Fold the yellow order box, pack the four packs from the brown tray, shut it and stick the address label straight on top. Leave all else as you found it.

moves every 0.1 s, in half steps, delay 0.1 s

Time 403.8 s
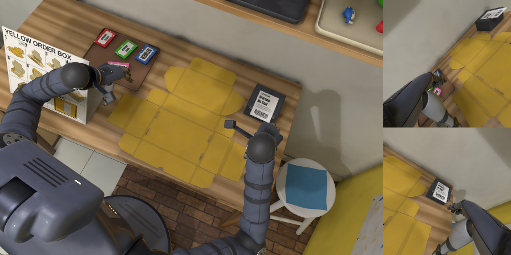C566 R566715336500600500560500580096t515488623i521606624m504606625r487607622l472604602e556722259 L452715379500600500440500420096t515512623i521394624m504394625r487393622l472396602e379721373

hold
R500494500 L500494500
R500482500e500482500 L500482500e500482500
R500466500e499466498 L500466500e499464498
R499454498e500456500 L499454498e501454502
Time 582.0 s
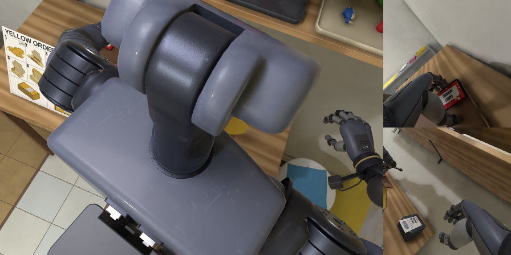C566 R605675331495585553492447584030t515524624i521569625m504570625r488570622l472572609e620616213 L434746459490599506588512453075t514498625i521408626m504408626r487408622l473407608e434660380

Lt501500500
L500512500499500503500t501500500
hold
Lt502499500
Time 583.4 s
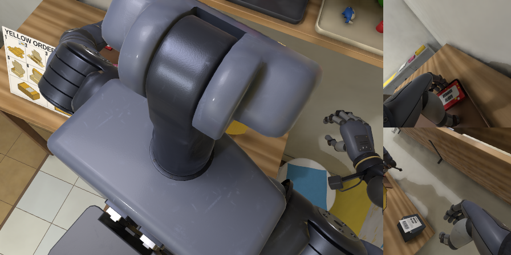C566 R605675331495585553492447584030t515524624i521569625m504570625r488570622l472572609e620617213 L434746459492600505588509453075t515498624i521409626m504408625r487409622l473408608e434660380

L509514495497500499500t501478499i500508500m500505500
L509516495496500498500t502476499i500509501m501507500
L504516495497498495500t502478498i500510500m500508500r500504500l500504500
L500516496498498497500t502481497i500510499m500510500r500508500l500507500
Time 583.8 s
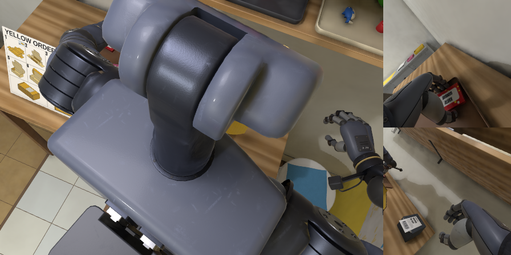C566 R605675331495585553492447584030t515524624i521569625m504570625r488570622l472572609e620617213 L436747458494600504588507453056t514485624i521416626m504412625r487412622l473411609e434660380

L499514498497500499500t501492499i499509499m500507500r500508500l500507500
Lt501494499i499506499r501501499l499505500
Lt500496500i500503500m500503500
Lt500498500i500502500m500501500
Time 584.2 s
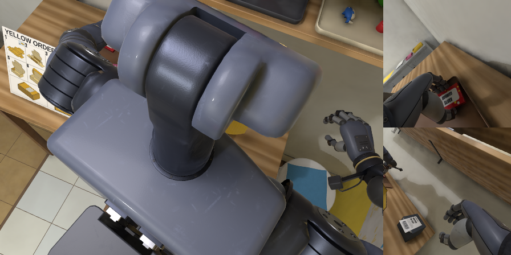C566 R605675331495585553492447584030t515524624i521569625m504570625r488570622l472572609e620616213 L436747458496600503588505453051t515483624i521418626m504417625r487417622l473419609e434660380

L501512497t500499500i500501500
L496508498498500497500t500501500i500501500m500501500e495494503
L494504499497500495500t500499500i500503500
L496502500498500497500t500492499i500506499m500503499r500501500
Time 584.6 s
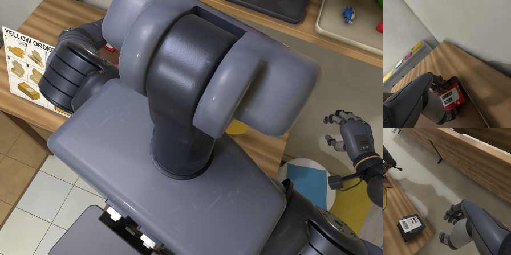C566 R605675331495585553492447584030t515524624i521569625m504570625r488570622l472572609e620616213 L435747458498600502588503453053t515484624i521417626m504416626r488415621l472420609e433659380

Lt500482497i500509499m500505499r500502500
Lt501479496i500510499m500505499r500503500
L501496497t501478496i500511499m500507499l500501500
L501478497i500512499l500502500
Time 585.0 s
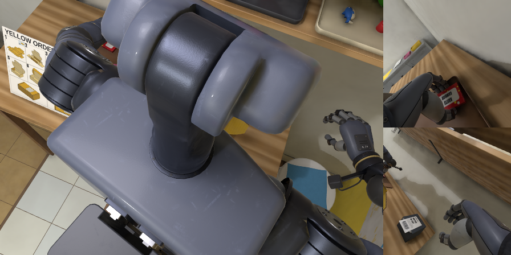C566 R605675331495585553492447584030t515524624i521569625m504570625r488570622l472572609e620616213 L435747458499600501588502453050t515483624i521418625m504417625r488416621l472420609e433659380

L501456494r500503500
L504448491t500480496
L507448484
R500500500 L511448484
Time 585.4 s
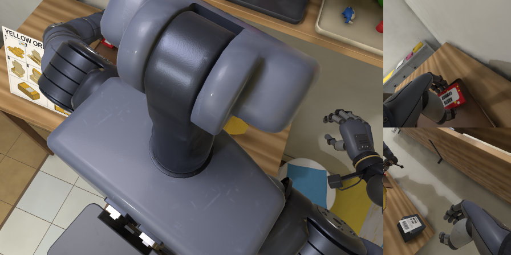C566 R605675331495585553492447584030t515524624i521569625m504570625r488570622l472572609e620616213 L436738456499600501588502453050t515482624i521419625m504417625r488416621l472422609e426656379

L509454485
L506472491
hold
hold
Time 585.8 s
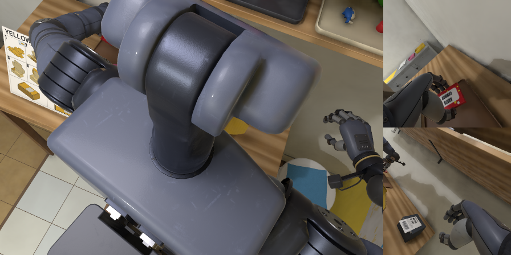C566 R605675332495585553492447584030t515524624i521569625m504570625r488570622l472572609e620616213 L438730454499600501588502453050t515483624i521419625m504417625r488416621l472422609e419652379

hold
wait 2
R501500497 Lt499481496i499511499m501507499
hold
hold
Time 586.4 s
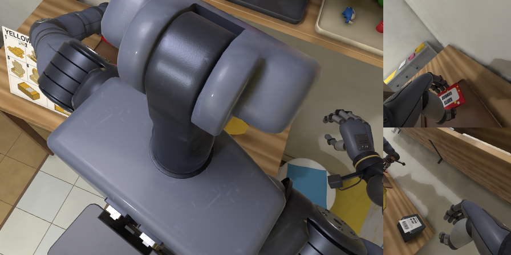C566 R605675331495585553492447584030t515524624i521569625m504570625r488570622l472572609e620616213 L438730454499600501588502453050t515483624i521419625m504417625r488416621l472422609e419652379

R499500498
hold
hold
L518490453500514500500
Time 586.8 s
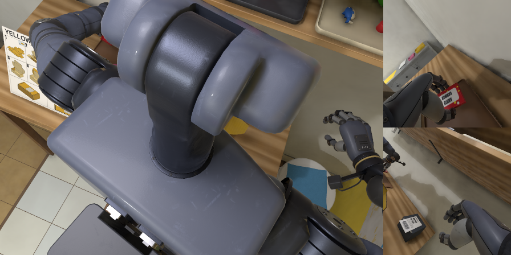C566 R605675331495585553492447584030t515524624i521569625m504570625r488570622l472572609e620616213 L438730454499600501588502453050t514483624i521419625m504417625r488416621l472422609e419652379

L538482406498528501500e432466474
L549476388498534501500e436458476
L552474390499534498500e451462481
L553474392499532498500e463466485
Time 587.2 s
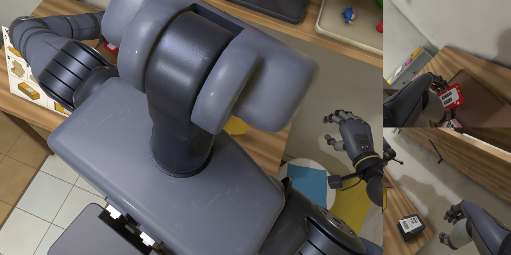C566 R605675331495585553492447584030t515524624i521569625m504570625r488570622l472572609e620616213 L445727438498600501579502439050t514483624i521419625m504417625r488416621l472422609e409646375

L553474395497532499500
L547476394497534499500
L540478389498534501500
L530482388498534501500
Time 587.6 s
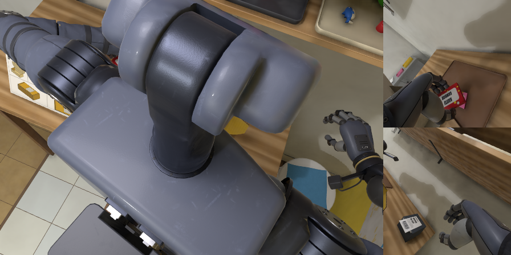C566 R605675331495585553492447584030t515524624i521569625m504570625r488570622l472572609e620616213 L456721414499600501561501421050t514482624i521419625m504417625r488416621l472422609e402640372

L523486392499534498500
L517492393499534498500
L515496395499532498500
L525498395497532499500
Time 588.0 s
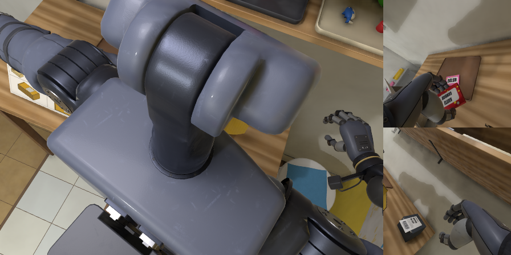C566 R605675331495585553492447584030t515524624i521569625m504570625r488570622l472572609e620616213 L461718390499600501538501408050t514482624i521419625m504417625r488416621l472422609e398637368

L539498396498534501500t501481496i500511499m500507499
L552498398500534500500e517562473
L562500403500534500500
L577502420500534500500
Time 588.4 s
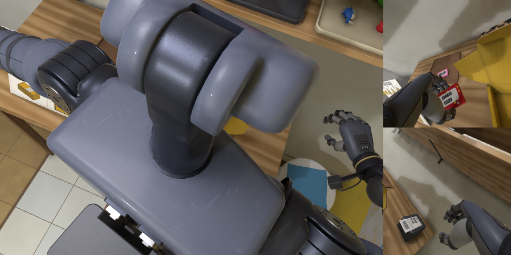C566 R605675331495585553492447584030t515524624i521569625m504570625r488570622l472572609e620616213 L469717367500600501514501401050t514482624i521419625m504417625r488416621l472422609e399646363

L590504436497534499500
L600508448497534499500e567582480
L605514457500532500500e580576486
L609522464500532500500e584566488
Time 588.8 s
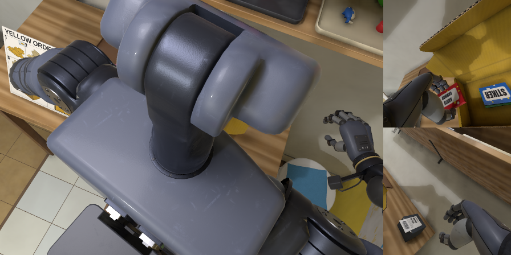C566 R605675331495585553492447584030t515524624i521569625m504570625r488570622l472572609e620616213 L488718351500600500487500401050t514482624i521419625m504417625r488416621l472422609e410665356

L605534468499530498500e579552491
L574562478499522498500
L541584487499514498500
L516582495
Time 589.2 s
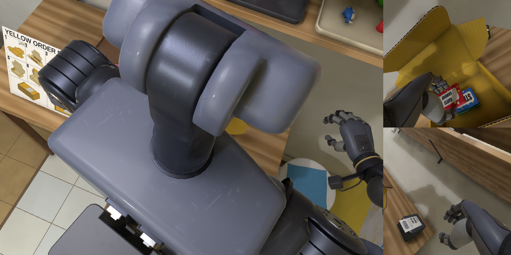C566 R605675331495585553492447584030t515524624i521569625m504570625r488570622l472572609e620616213 L510727344500600501466501406050t514482624i521419625m504417625r488416621l472422609e427677353

L501564497t501486498i500508500m500505500r500502500
L497534499t500495500i500503500m500502500r500501500
L497510499t500501500i500499500m500499500r500499500l500499500
L498502501t500502500i500498500m500498500r500498500l500497500
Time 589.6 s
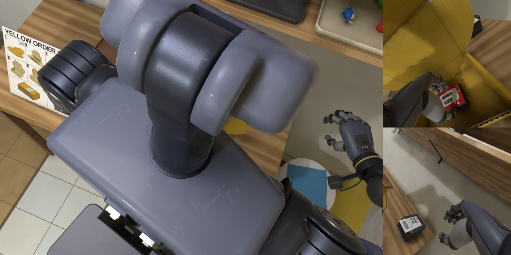C566 R605675331495585553492447584030t515524624i521569625m504570625r488570622l472572609e620616213 L512740343500600500464500407051t514483624i521418626m504417626r488416621l472422609e429679351

Lt500502500i500497500m500496500r500496500l500496500
Lt500503500i500496500m500496500r500495500l500495500
Lt500509500i500494500m500495500r500495500l500491500
Lt501508500i500497500m500498500r500499500
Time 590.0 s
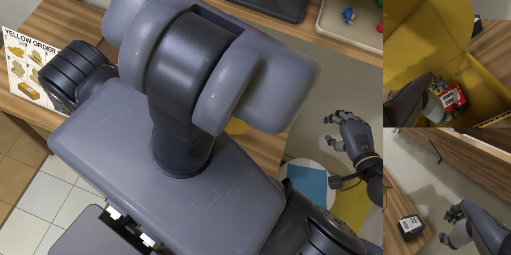C566 R605675331495585553492447584030t515524624i521569625m504570625r488570622l472572609e620616213 L512741343500600500464500407057t514486624i521415626m504413626r488413621l472417609e429679351

Lm500501500
hold
Lm500501500
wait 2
L496450500500498500500e498494513
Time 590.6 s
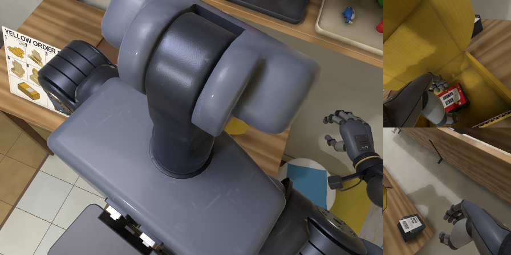C566 R605675331495585553492447584030t515524624i521569625m504570625r488570622l472572609e620616213 L512740343500600500464500407067t515494624i521412626m504412626r488411621l472411609e429679351

L487406501500492500500t500502500i500499500m500498500r500498500l500497499e491490515
L455414511498478501500e471484506
L421442525498462501500t500504500i500497500m500496500r500497500l500496498e450476498
L401464533501452502500e434466496
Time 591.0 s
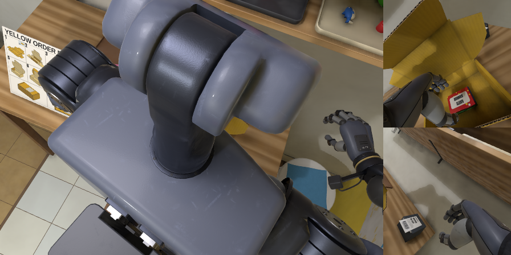C566 R605675331495585553492447584030t515524624i521569625m504570625r488570622l472572609e620616213 L507726344500600500472500404069t515495624i521411626m504411626r488410621l472409609e425676353

L391476537501448502500t500504500i500496500m500497500r500497500l500496499e430456496
L391484541500448500500m500498500e429448499
L397488547500446500500t500504500i500496500m500496500r500496500l499494498e438446505
L410490564501446502500e450446514
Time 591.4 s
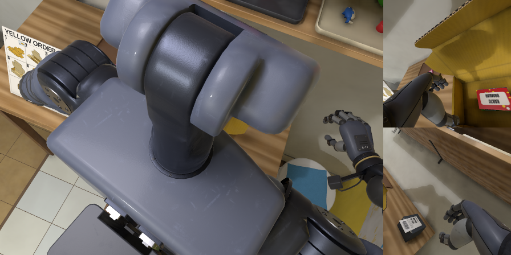C566 R605675331495585553492447584030t515524624i521569625m504570625r488570622l472572609e620616213 L485720352501600500509499400077t515499624i521407626m504407626r488407621l473406608e410667352

L423492580501446502500t500504500i500496500m500496500r500496500l500497499e461446521
L431498590501446502500e472452524
L440502593501448502500t501503500i500497500m500497500r500496500l500497498e482460525
L449508597501448502500l500498499
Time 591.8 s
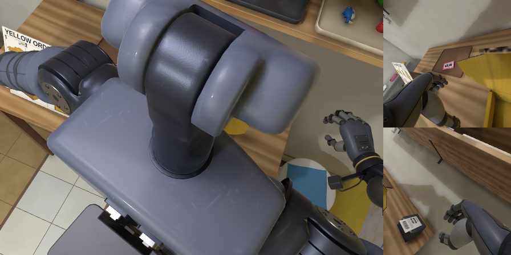C566 R605675331495585553492447584030t515524624i521569625m504570625r488570622l472572609e620616213 L467719369501600500549500413086t514504624i521403626m504403626r488403621l472403606e401655356

L455514603500448500500t500503500i500497500m500496500r500496500l500497499
L461520604500448500500r500498500
L465520604501448502500t500503500i500497500m500496500r500497500l500498499
L467522603501450502500t500502500
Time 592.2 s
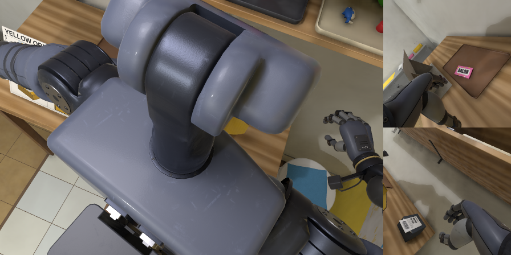C566 R605675331495585553492447584030t515524624i521569625m504570625r488570622l472572609e620616213 L457722391501600500579500439093t515507624i521399626m504399626r488398622l472400605e401652360

L467524603500450500500t500503499i500497499m500497499r500496500l499496498e539528521
L467526603500450500500e549528526
L470530596501454502500m500498500e556530526
L476546564501468502500
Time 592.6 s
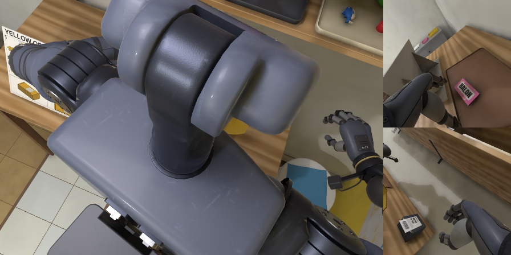C566 R605675331495585553492447584030t515524624i521569625m504570625r488570622l472572609e620616213 L449727414501600500597499474096t515510624i521398625m504396625r488395622l472397603e410658364

L484554531501484502500
L492534510
L497510499
hold
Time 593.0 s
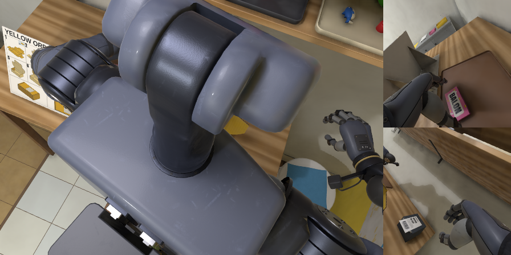C566 R605675331495585553492447584030t515524624i521569625m504570625r488570622l472572609e620616213 L445736424500600499600500490096t515511623i521397625m504395625r488394622l472396603e418663366

hold
L499526498t500501500i500497499m500499500r500499500l500499500
L499550498
L502550499
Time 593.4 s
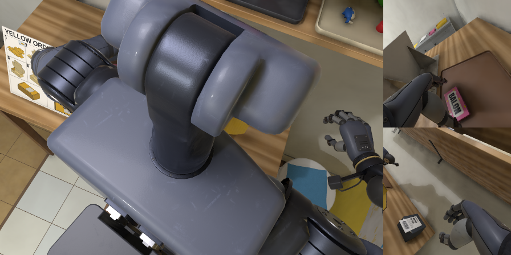C566 R605675331495585553492447584030t515524624i521569625m504570625r488570622l472572609e620616213 L445739423500600500599500490096t515511623i521397625m504394625r488394622l472396603e419664366

L502534499502500499500
L503518498
hold
L500500500
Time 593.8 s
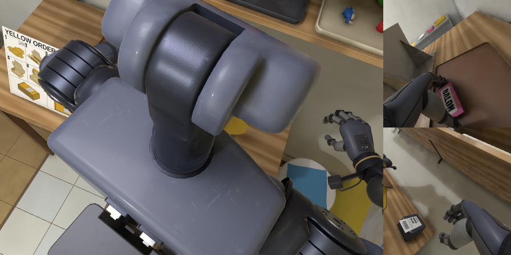C566 R605675331495585553492447584030t515524624i521569625m504570625r488570622l472572609e620616213 L446747423500600500599500490096t515512623i521394624m504394626r488393621l472397603e422667365

Lt500496501i500504501m500504500r500504500l500504502
Lt500489501i500512501m500512500r500512500l500509504
Li500512501r500512500l500505502
Lt500495500i500504500m500504500r500505500l500503501
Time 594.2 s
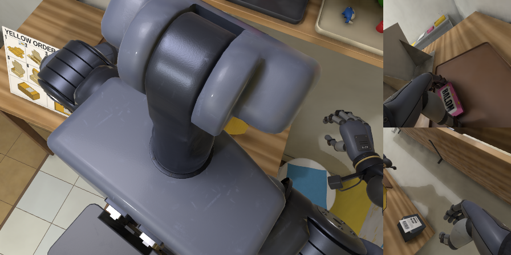C566 R605675331495585553492447584030t515524624i521569625m504570625r488570622l472572609e620616213 L446747423500600500599500490087t515504624i521403626m504402626r488401622l473406607e422667365

Lr500504500
Lt501491502i500504501m500501500r500505500l499500500
Lt501482502i499509501m500505500
Lt501476501i499512501m500507500
